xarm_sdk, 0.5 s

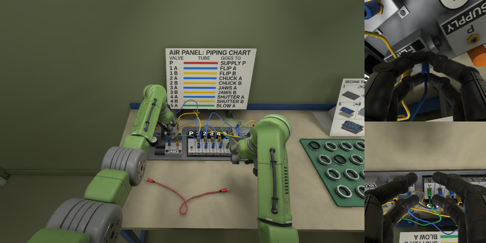R 487 -228 161, 31 1 -95, 0 100 1, 19, tips 18 -18 146, 18 18 146, -18 17 147, -18 -17 147. L 720 69 80, 22 -15 -96, 57 82 1, 0, tips 18 5 145, 18 -4 145, -18 -7 146, -18 9 146. Base. Head 0 46. Camera 110 -2 743, 70 0 -72, 0 -100 0
right.set_servo_cartesian([486.7, -228.1, 161.0, 179.6, 18.1, -179.9])
right.set_gripper_position(129)
right.move_thumb(18.4, -17.6, 146.5)
right.move_index(18.4, 17.6, 146.4)
right.move_middle(-18.4, 17.3, 146.7)
right.move_ring(-18.4, -17.3, 146.6)
left.set_servo_cartesian([719.9, 69.0, 80.3, 179.7, 15.6, 144.9])
left.set_gripper_position(0)
left.move_thumb(18.2, 5.0, 145.0)
left.move_index(18.4, -4.4, 145.4)
left.move_middle(-18.4, -6.9, 146.1)
left.move_ring(-18.4, 8.8, 145.8)
base.move(0.0, 0.0, 0.0)
head.move(0.0, 45.7)

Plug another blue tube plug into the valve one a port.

right.set_servo_cartesian([488.7, -227.8, 160.3, 179.6, 18.0, -179.8])
right.move_thumb(18.4, -17.2, 146.4)
right.move_index(18.4, 16.8, 146.2)
right.move_middle(-18.4, 17.1, 146.7)
right.move_ring(-18.4, -17.8, 146.8)
left.set_servo_cartesian([718.4, 70.4, 78.4, 180.0, 14.1, 145.1])
left.move_thumb(18.3, -17.9, 130.6)
left.move_index(18.4, 30.1, 120.8)
left.move_middle(-18.4, 30.0, 121.1)
left.move_ring(-18.4, -27.0, 122.1)
base.move(0.1, 0.0, 0.0)
